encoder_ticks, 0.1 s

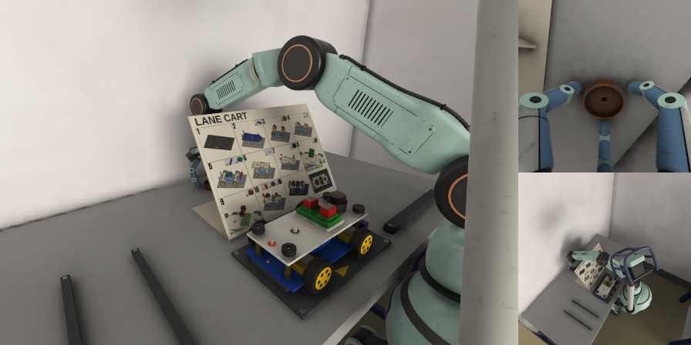R joints -11 44 59 -3 66 21, 610 121 18, 0 0 -100, 99 -16 0, 79, tips 0 -48 146, 41 24 147, -41 24 147. Torso joints 165. Base. Camera -90 510 360, 71 -60 -37, -65 -76 0
1921,2548,2722,2018,2798,2290,79,0,-48,146,41,24,147,-41,24,147,165,0,0,2048

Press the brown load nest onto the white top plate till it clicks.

1921,2548,2722,2018,2798,2289,78,0,-45,146,39,22,147,-39,23,147,165,0,0,2048
